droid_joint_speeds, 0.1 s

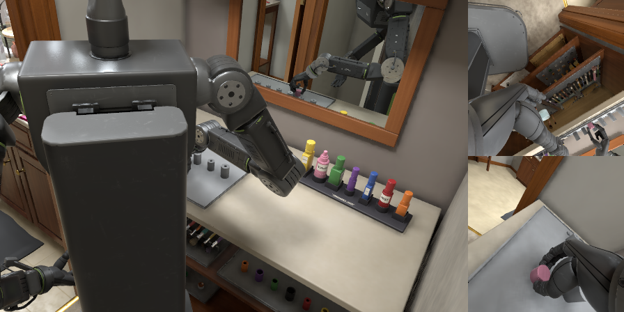R joints -2 36 -23 108 34 -53 -3, 424 -192 851, 0 0 -100, 85 53 0, 25, tips 13 19 104, 20 56 106, 6 58 105, -9 34 56, -18 33 50. L joints -54 7 2 96 107 -50 55, 146 115 815, 64 -73 22, -5 25 97, 81, tips 13 10 103, 18 -89 104, 3 -90 105, -11 -90 102, -24 -88 86. Torso joints 848. Base. Camera -620 -2 1621, 78 -28 -56, -28 -96 8

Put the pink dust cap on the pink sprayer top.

[0.00, 0.00, 0.00, 0.00, 0.00, 0.00, 0.00, 0.73, 0.007, -0.044, 0.001, 0.001, 0.040, 0.001, 0.000, -0.021, -0.007, 0.000, 0.000, 0.000, 0.000, 0.000, 0.000, 0.00, 0.00, 0.00, 0.00, 0.00, 0.00, 0.00, 0.00, 0.000, 0.000, 0.000, 0.000, 0.000, 0.000, 0.000, 0.000, 0.000, 0.000, 0.000, 0.000, 0.000, 0.000, 0.000, 0.000, 0.000, 0.000, 0.00]
